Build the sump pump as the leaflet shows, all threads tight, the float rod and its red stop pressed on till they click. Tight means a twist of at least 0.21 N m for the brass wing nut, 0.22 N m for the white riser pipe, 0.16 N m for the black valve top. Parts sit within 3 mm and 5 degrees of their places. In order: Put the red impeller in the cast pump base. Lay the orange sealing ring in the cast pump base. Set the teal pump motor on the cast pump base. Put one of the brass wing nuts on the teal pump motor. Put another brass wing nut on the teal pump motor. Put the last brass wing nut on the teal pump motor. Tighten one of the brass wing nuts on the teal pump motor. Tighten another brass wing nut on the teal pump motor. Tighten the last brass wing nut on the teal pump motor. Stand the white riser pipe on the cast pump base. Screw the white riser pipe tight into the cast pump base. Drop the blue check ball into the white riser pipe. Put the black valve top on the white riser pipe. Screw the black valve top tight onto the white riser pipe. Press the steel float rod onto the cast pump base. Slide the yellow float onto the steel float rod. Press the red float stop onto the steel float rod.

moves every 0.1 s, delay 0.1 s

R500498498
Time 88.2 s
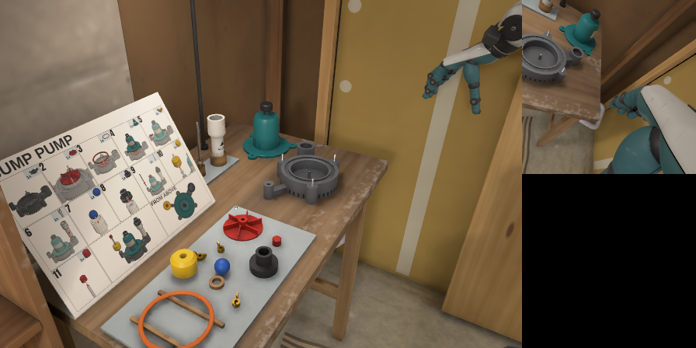C531 R608583468500600500440500580096t515488623i521606624m504606625r487607622l472604602e661521379

R500496498
R500492498e500495500
R500486497e499488499
R500480497501500500500e498480499
R500476497e496475499
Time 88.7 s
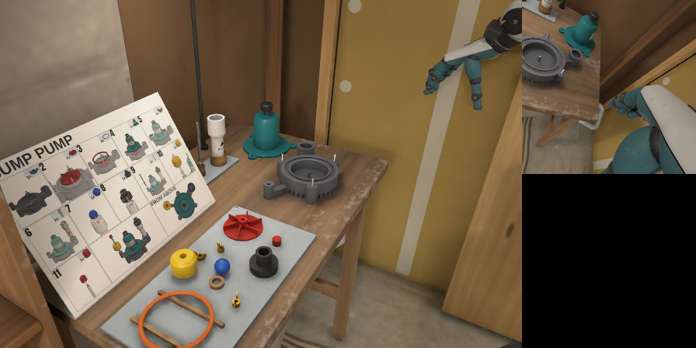C531 R608580467500600500440500580096t515488623i521606624m504606625r487607622l472604602e661519378

R500472498e493471499
R500471498e492471499
R500472499e493473499
R500477499e495476500
R500477499e496476500
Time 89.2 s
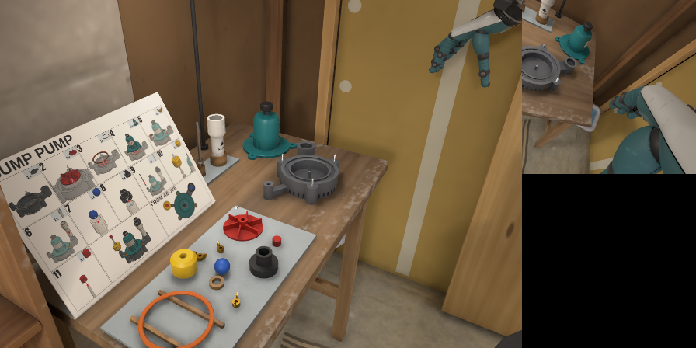C531 R608567467500600501439500580096t515488623i521606624m504606625r487607622l472604602e657504377

R500477498e496476500
R499475498e496476500
R499476498e496477500
R499478498e497478501
R500478499e497478501
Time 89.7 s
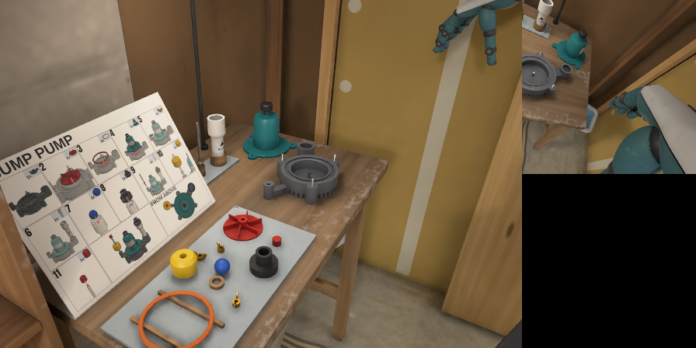C531 R608556467500600500439500580096t515488623i521606624m504606625r487607622l472604602e655491376

R500477499e497478501
R500476499e497478501
R499478498e498478501
R499477498e498477501
R499476498e498477501
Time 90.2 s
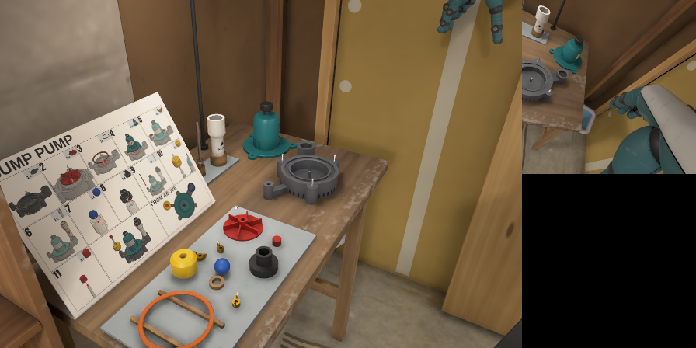C531 R608545467500600501439500580096t515488623i521606624m504606625r487607622l472604602e652479376

R500476498e498478501
R500477498e499479502
R500477498e498479502
R499478499500500500500e498479502
R499478499e498479502
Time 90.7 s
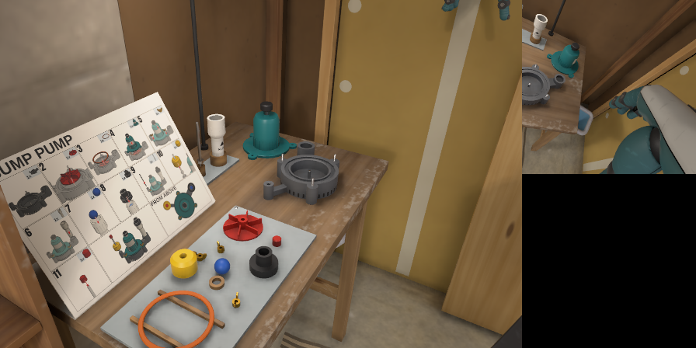C531 R608534467500600500439500580096t515488623i521606624m504606625r487607622l472604602e651468376

R499478498e500479502
R499480498e501480502
R500485498e501485503
R500491498e501492503
hold
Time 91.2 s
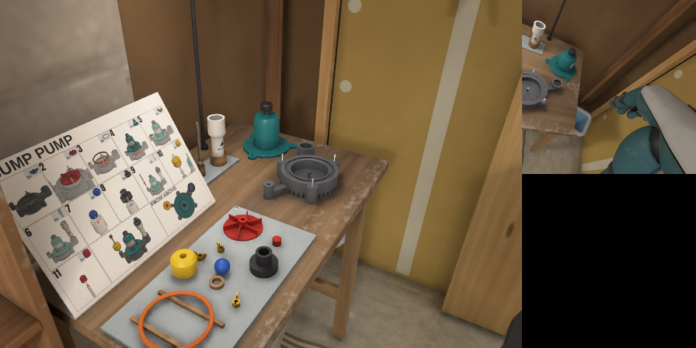C531 R608526468500600500439500580096t515488623i521606624m504606625r487607622l472604602e651457376

hold
hold
hold
hold
hold
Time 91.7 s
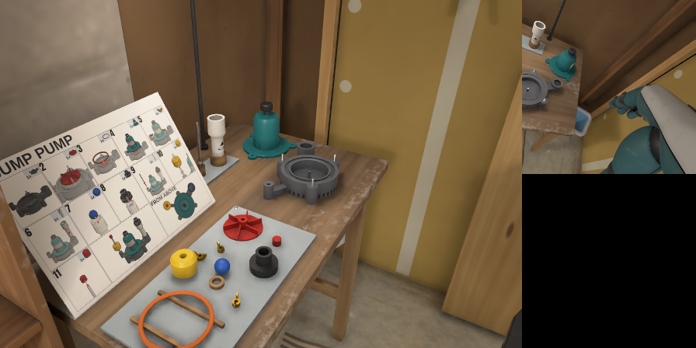C531 R608526468500600500439500580096t515488623i521606624m504606625r487607622l472604602e651456376

R500498498
R502499498500501500500
R506501498499501500500
R510503499498502500500
R513505499498502500500
R516507499498503499500
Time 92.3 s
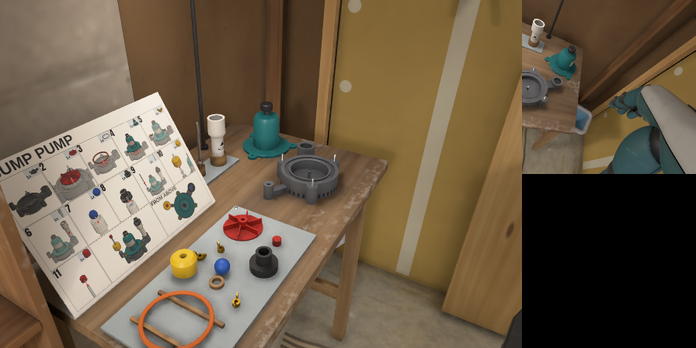C531 R610527468500600499441501580096t515488623i521606624m504606625r487607622l472604602e653457377

R519509498498504499500
R522511498497504499500
R525513498497505500500
R527516499496506500500
R528520498496507499500
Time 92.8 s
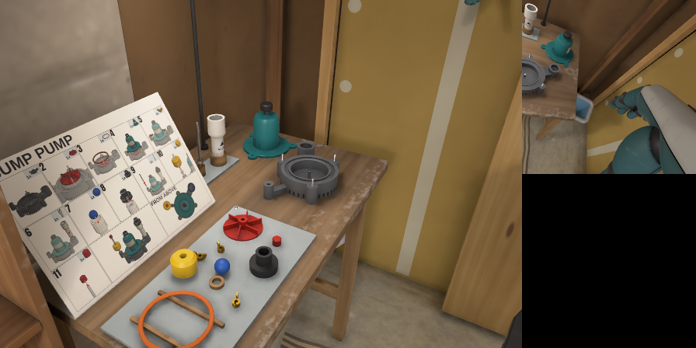C531 R620532468500600494446505584096t515488623i521606624m504606625r487607622l472604602e661464377

R528522498496507499500
R528525497496507499500
R528528496496508499500
R528531495496509499500
R526532495497509499500
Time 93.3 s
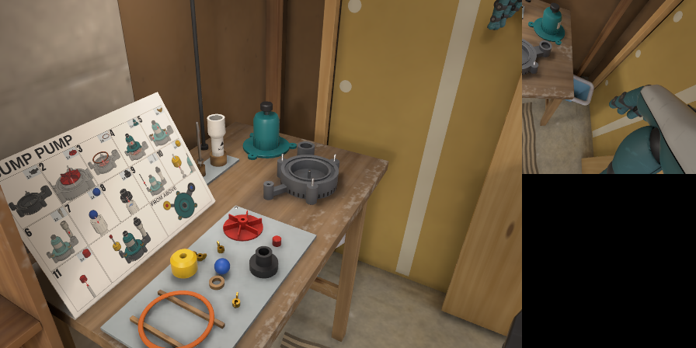C531 R634545467500599487457512590096t515488623i521606624m504606625r487607622l472604602e674477378

R524534495497510499500
R520536495497511498500
R517538494498511498500
R513538494499511499500
R510539494499512500500
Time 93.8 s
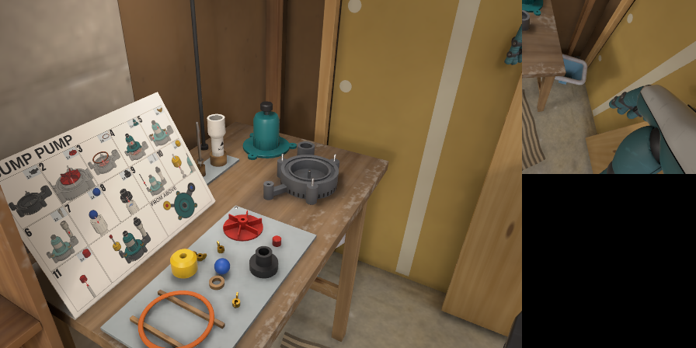C531 R646563466499598482474517595096t515488623i521606624m504606625r487607622l472604602e685499377

R506539494500513500500e506552494
R502538493501513499500e503557493
R496537493502514500500
R494535493502514500500
R489532493503515501500
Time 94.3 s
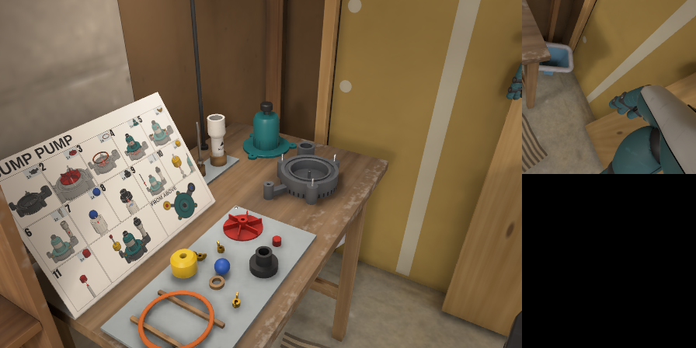C531 R649583464495598483496517598096t515488623i521606624m504606625r487607622l472604602e688525374

R486529494503515501500
R483527494504515502500
R480523494505515502500
R478519493505515502500
R476517493505515502500
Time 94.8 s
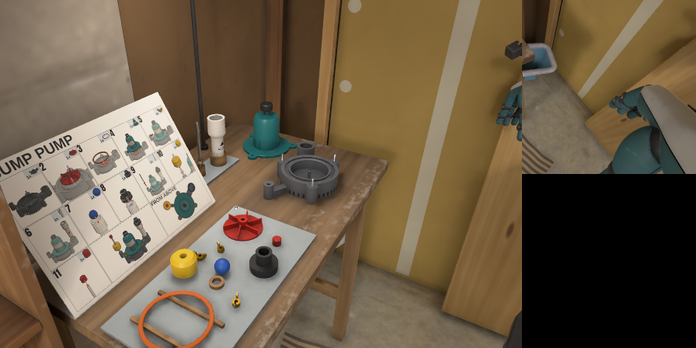C531 R642598461488599491521512597096t515488623i521606624m504606625r487607622l472604602e680551369

R476514493505515503500
R475511493506515503500
R475507492506514503500
R475505492505514504500
R476502492505513504500
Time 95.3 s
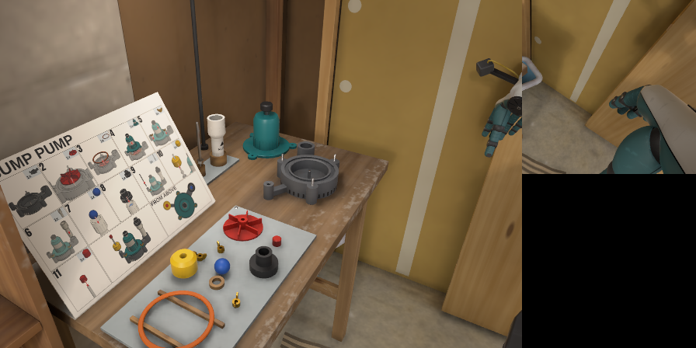C531 R630605459482598504545505589096t515488623i521606624m504606625r487607622l472604602e666570363

R478500492505513503500
R480499492505512503500
R481498492504511503500
R483497492504509503500
R485496493504508503500
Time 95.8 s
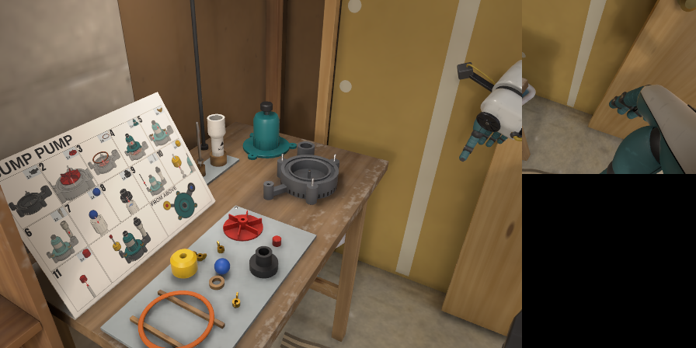C531 R619606455478596516563501578096t515488623i521606624m504606625r487607622l472604602e651580359

R487496493503507503500
R490496495502506502500
R492496495502505501500
R494497497502504501500
R496497498
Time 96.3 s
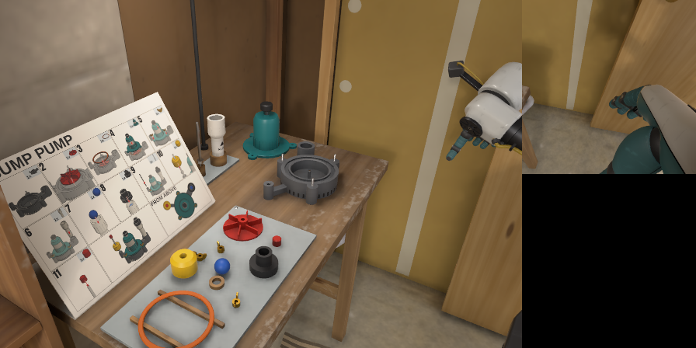C531 R613605453477594524572500570096t515488623i521606624m504606625r487607622l472604602e643584356

hold
hold
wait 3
R499497498
hold
R499498498
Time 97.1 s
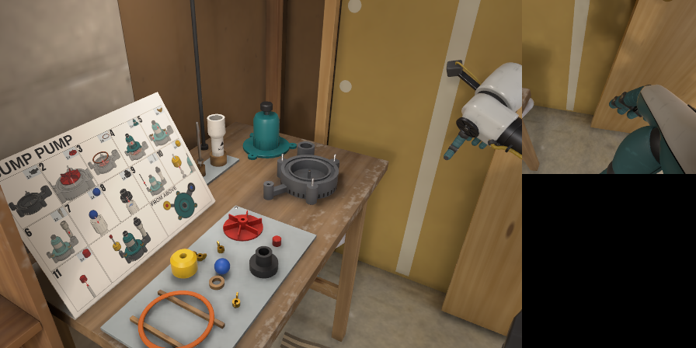C531 R612604453477594525573500568096t515488623i521606624m504606625r487607622l472604602e642585356

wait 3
Rm500499500
Ri498500500m500485500r500492501l500499501
Ri496500500m500453485r500462496l502480507
Ri495500500m501446465r502438471l505448498
Rm502461454r502449450l507439471
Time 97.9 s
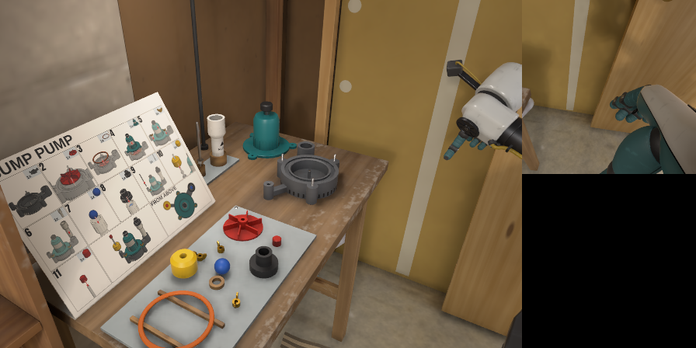C531 R612604452477594525573500568091t515488623i519606624m504583623r487591623l472598605e642585356

Ri498500500m502484466r503477453l505462452
Rm501496484l502489465
Rl500501484
Rr500500498
Rr500500499 B500499502
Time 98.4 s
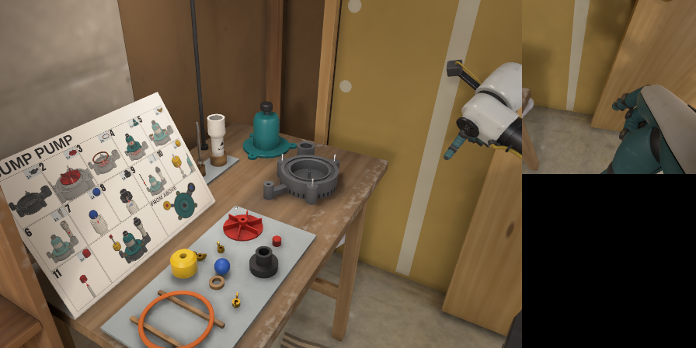C531 R612604452477594525573500568072t515488623i515605624m506544575r490540567l479539562e642585356

Rl500500499 B499497509
B499493519
B498490529
B498486538
B497483547
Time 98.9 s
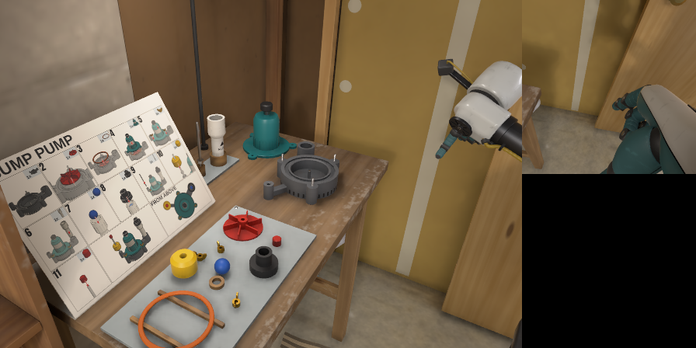C531 R606604454475594524570500572072t515488623i515606624m506544574r490540566l478539560e641585359

B497480556
B497477563
B497475570
B497473575
B497471580
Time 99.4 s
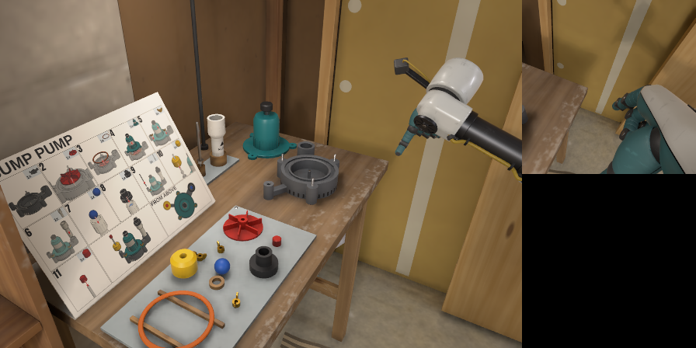C531 R582604460471594518553500585072t515488623i515606624m506544574r490540566l478539560e635585374

B497470582
B496470584
B496470584
B497470584
B497470582
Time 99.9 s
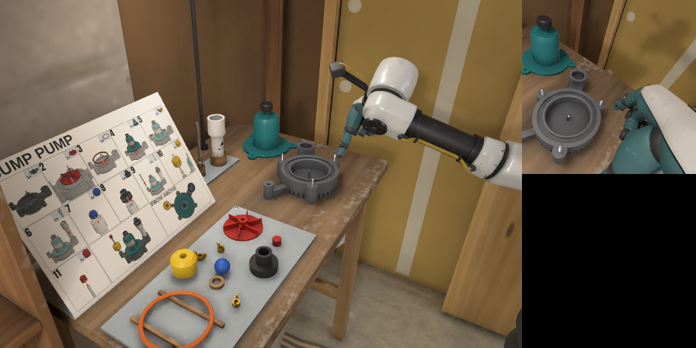C531 R545604458467594509526500597072t515488623i515606624m506544574r490540566l478539560e621585391

B497472579
B496473576
B497476568
B497478561
B497481553
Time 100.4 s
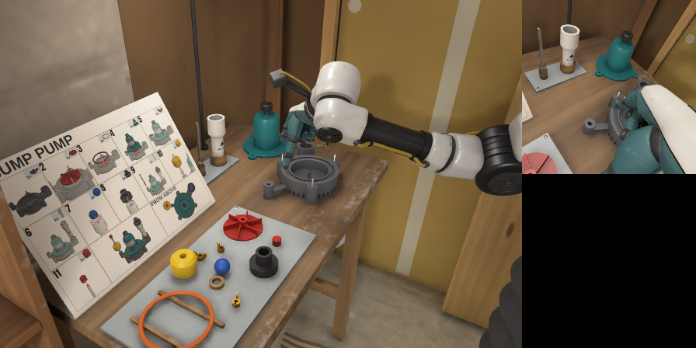C531 R512604447466594499498500600072t515488623i515606624m506544574r490540566l478539560e604585404

B497483546
B498487537
B499491526
B499494516
hold
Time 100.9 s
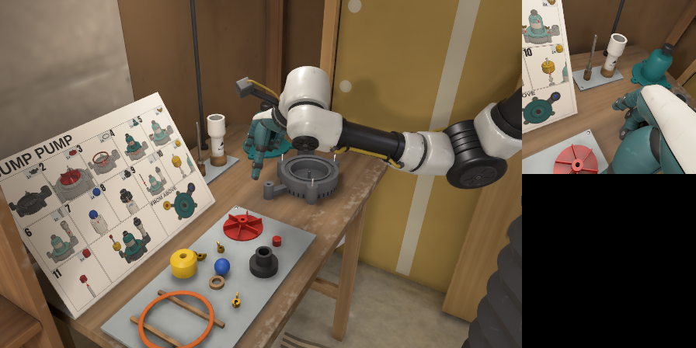C531 R496604437466594494483500599072t515488623i515606624m506544574r490540566l478539560e593585408

hold
R501500499t500501500i500499500 B500500500
R502508500t500505501i500496501
R502518501t500510501i500490501
R503529502500501500500t500514501i500491501
